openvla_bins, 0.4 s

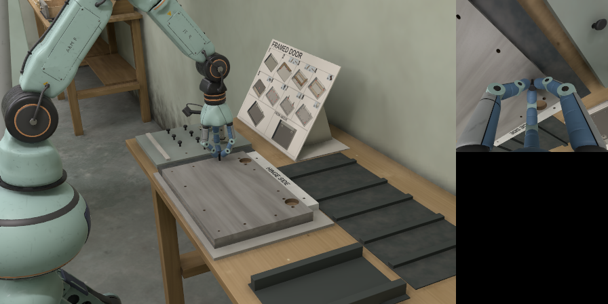R -26 -1 1587, 6 91 41, 78 -30 55, 9, tips 0 -12 146, 11 6 146, -11 6 146. Base. Camera 699, -5 -91 -41

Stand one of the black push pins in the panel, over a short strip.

128 131 129 128 128 128 0 128 128 128 128 128 128 128 128 128 128 128 128
